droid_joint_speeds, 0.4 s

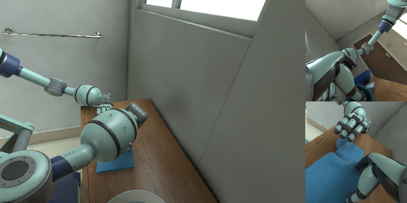R joints 79 37 -83 76 103 -68 -50, 602 -159 27, -1 -13 -99, 10 99 -13, 80, tips 15 0 124, 21 95 125, 4 95 125, -13 95 121. L joints 43 17 -50 73 139 -62 -91, 506 -86 65, -14 -86 -48, 9 47 -88, 80, tips 15 1 125, 21 -94 125, 4 -94 125, -13 -94 122. Torso joints 319. Camera 473 -627 548, 37 76 -53, 92 -37 11

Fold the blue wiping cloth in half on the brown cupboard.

[0.00, 0.00, 0.00, 0.00, 0.00, 0.00, 0.00, 0.17, 0.000, 0.000, 0.000, 0.000, 0.000, 0.003, 0.000, -0.002, 0.002, 0.000, 0.000, 0.000, -0.05, 0.04, 0.00, 0.11, -0.02, 0.04, 0.02, 0.16, 0.000, 0.000, 0.000, 0.000, 0.000, 0.000, 0.000, 0.000, 0.000, 0.000, 0.000, 0.000, -0.001]
